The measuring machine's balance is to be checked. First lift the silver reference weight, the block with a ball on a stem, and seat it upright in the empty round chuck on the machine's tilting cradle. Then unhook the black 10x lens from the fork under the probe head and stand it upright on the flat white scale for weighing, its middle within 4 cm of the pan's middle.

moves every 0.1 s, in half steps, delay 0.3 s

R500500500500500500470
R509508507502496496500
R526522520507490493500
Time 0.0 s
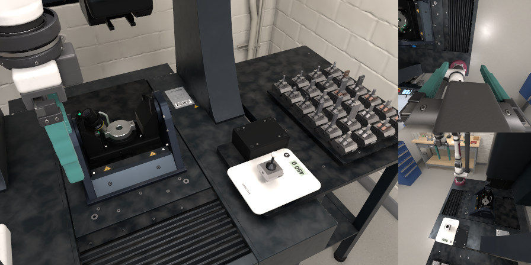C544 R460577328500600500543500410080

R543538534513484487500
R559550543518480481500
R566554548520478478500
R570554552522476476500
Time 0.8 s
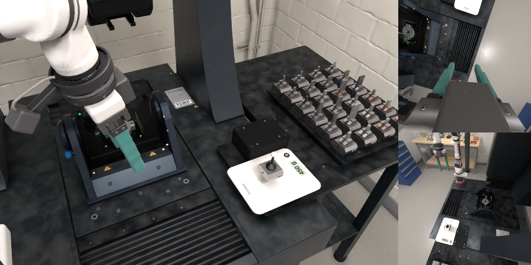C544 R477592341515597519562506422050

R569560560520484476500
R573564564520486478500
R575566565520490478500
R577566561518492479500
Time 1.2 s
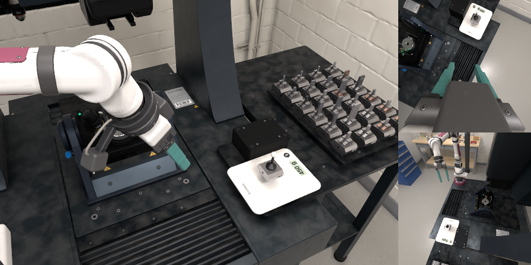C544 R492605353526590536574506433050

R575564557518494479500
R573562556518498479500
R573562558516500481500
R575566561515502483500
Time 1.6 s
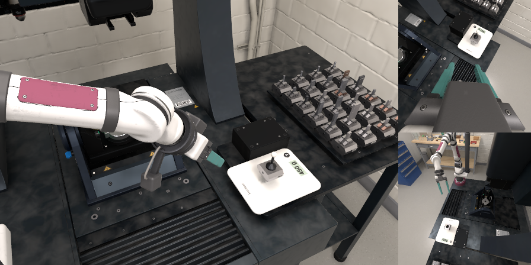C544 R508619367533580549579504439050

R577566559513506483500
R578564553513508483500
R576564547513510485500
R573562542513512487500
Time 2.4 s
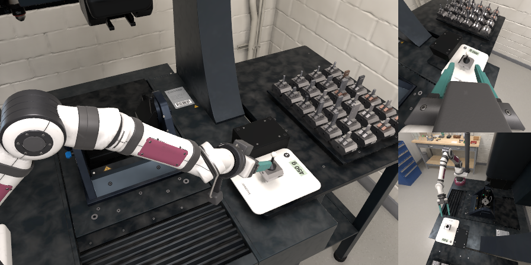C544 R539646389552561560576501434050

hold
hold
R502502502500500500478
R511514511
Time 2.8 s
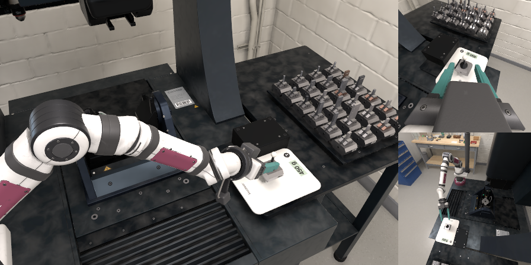C544 R543650393555558560573501432050

R520526520
R524530526
R524528528502500498500
R522524524
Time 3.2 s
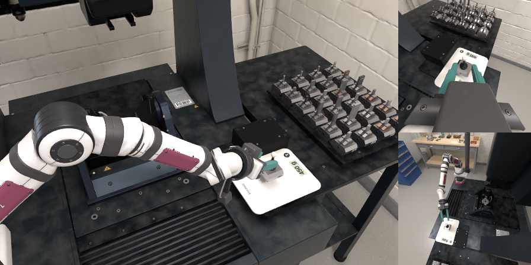C544 R545652394555558560573501432029

R520520520
R513510513
hold
hold
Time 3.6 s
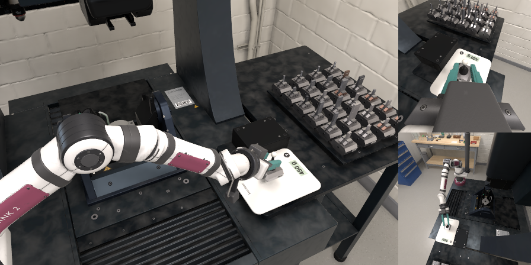C544 R550658400555557561573501432028

R500500500500502500472
hold
R500500500500500500500
hold
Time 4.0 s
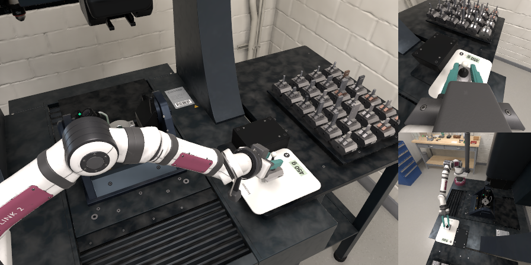C544 R551659401556557560573501432028

hold
hold
hold
hold
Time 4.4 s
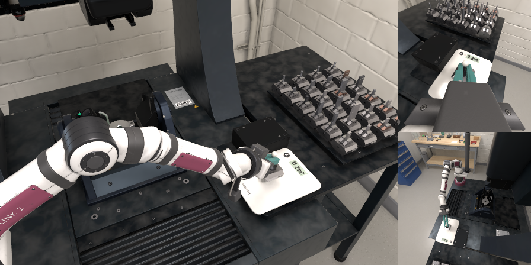C544 R551659401556557560573501432007

R498472498
R492444497500496500500
R466426499500488500500
R436426503500478498500
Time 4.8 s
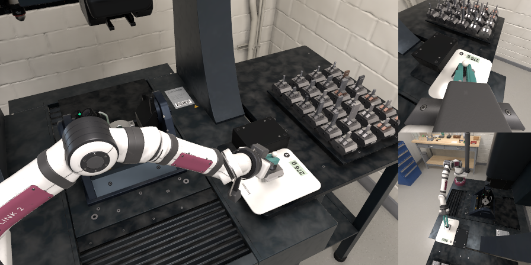C544 R551659401556557560573501432007

R411440506500470498500
R397458509502462500500
R389470511502460500500
R389476511500460500500
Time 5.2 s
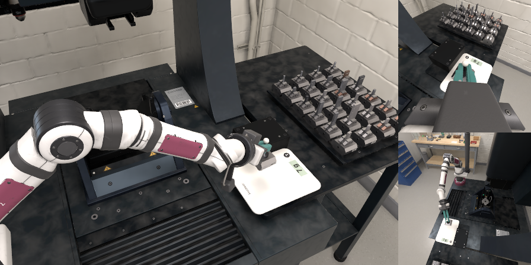C544 R541645401549557565580500440007

R391474511500460500500
R393472509500458500500
R395472507500458500500
R397474507500460500500
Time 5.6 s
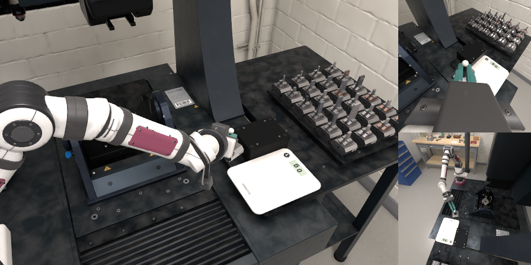C544 R518639402530557576593500463007

R394476515500460500500
R388478523500460500500
R385482530502460500500
R386486538502460500500
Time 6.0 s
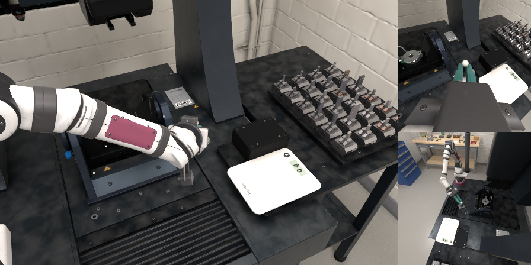C544 R496633404507558581600500491007

R392496547500460502500
R397502553500462500500
R404506562502466500500
R410506569502468500500
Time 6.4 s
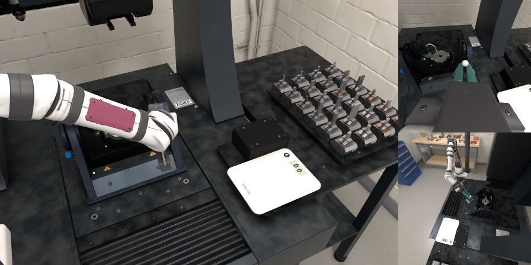C544 R472631410484558580598500519007

R416508567502472500500
R426512562502476500500
R445518552502482500500
R463526539500490502500
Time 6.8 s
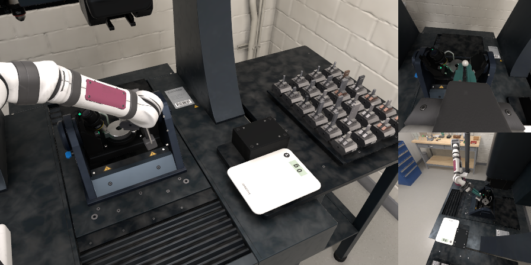C544 R452633424465558574591500542007

R478532528500496502500
R486532523
R493520513
hold
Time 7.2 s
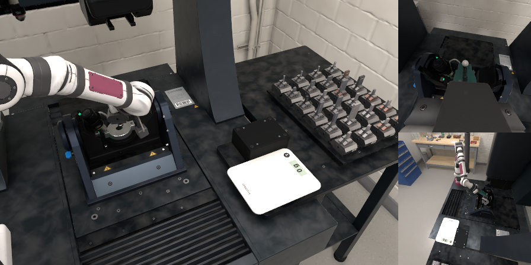C544 R441638433457558570586501552007

hold
hold
R498498500502500500500
R498498500504500500500
R498498500
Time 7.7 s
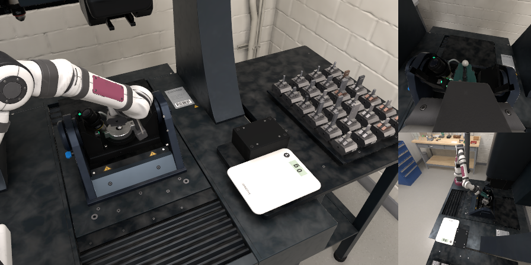C544 R440642436457557570585501552007

R498498500504500502500
hold
R498502502504498500500
R498504502
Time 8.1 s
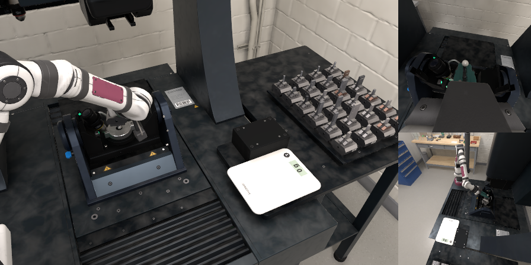C544 R440642436457556571585500552007

R498506500502500500500
R500508498
R500510498
R500508500
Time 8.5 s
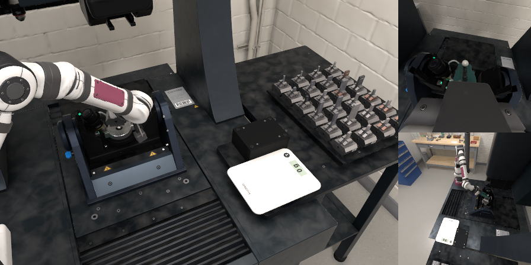C544 R439642436456554572585500553007

R500508500
R500508500
R500508498
R500508498
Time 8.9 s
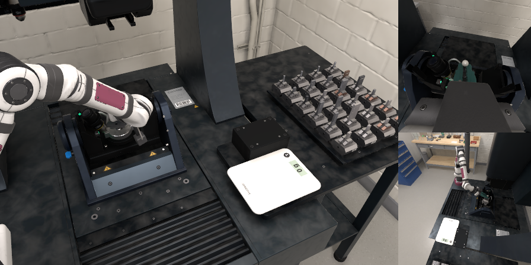C544 R439645436456554572585499552007

R500508498
R500508500
R500508500
R502508500
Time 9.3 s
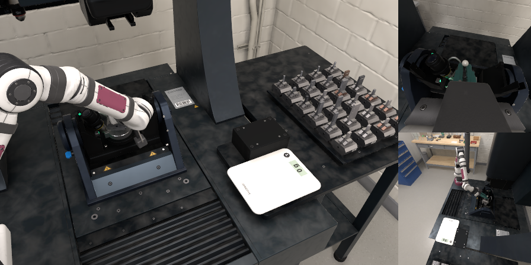C544 R439647436456554572585500552007

R502508500
R502508500
R500498500500500500500
hold
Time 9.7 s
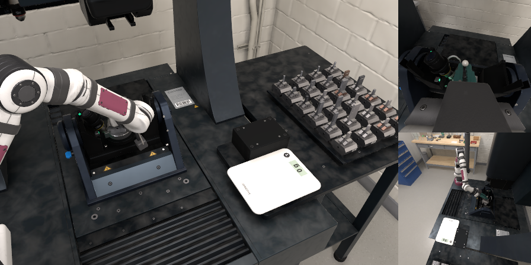C544 R439649436456554572585500552007

hold
hold
hold
hold
